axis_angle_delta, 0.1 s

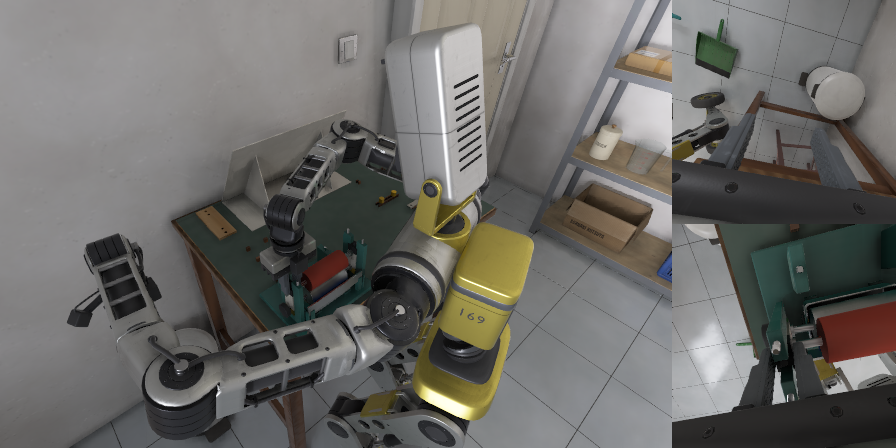R 305 129 142, 1 0 -100, -30 -96 0, 21. L 481 371 141, 1 0 -100, 95 -30 1, 60. Base. Camera -56 574 805, 37 -66 -65, -86 -50 2

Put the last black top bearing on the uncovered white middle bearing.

right position: -0.1 0.1 -0.1; rotation: 0.46 0.41 0.79 0.1; gripper: 3.3
left position: 0.0 0.0 0.0
base: 0.0 0.0 0.0
